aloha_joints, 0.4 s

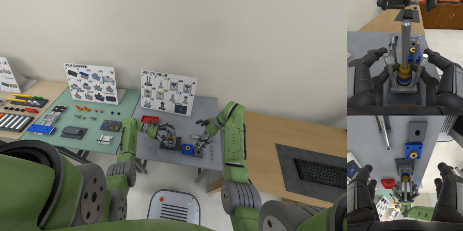R joints -1 -26 74 62 153 137 -43, 457 -88 179, 0 41 -91, -100 0 0, 126, tips 18 -74 147, 18 74 147, -18 74 147, -18 -74 147. L joints 17 -6 37 51 114 -129 32, 459 79 113, 0 -94 -34, -100 0 0, 72, tips 18 44 147, 18 -44 147, -18 -18 147, -18 18 147. Torso joints 809. Base. Camera 105 11 826, 58 8 -81, 14 -99 0
[0.300, -0.106, 0.639, 0.886, 1.984, -2.257, 0.562, 0.57, 0.018, 0.044, 0.147, 0.018, -0.044, 0.147, -0.018, -0.018, 0.147, -0.018, 0.018, 0.147, -0.017, -0.456, 1.299, 1.076, 2.678, 2.397, -0.743, 1.00, 0.018, -0.074, 0.147, 0.018, 0.074, 0.147, -0.018, 0.074, 0.147, -0.018, -0.074, 0.147, 0.809, 0.000, 0.000, 0.000]

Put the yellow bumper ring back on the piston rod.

[0.304, -0.104, 0.637, 0.883, 1.984, -2.260, 0.560, 0.57, 0.018, 0.044, 0.147, 0.018, -0.045, 0.147, -0.018, -0.002, 0.141, -0.018, 0.003, 0.142, -0.017, -0.456, 1.299, 1.076, 2.678, 2.397, -0.742, 1.00, 0.018, -0.074, 0.147, 0.018, 0.074, 0.147, -0.018, 0.074, 0.146, -0.018, -0.074, 0.146, 0.809, 0.000, 0.000, 0.000]
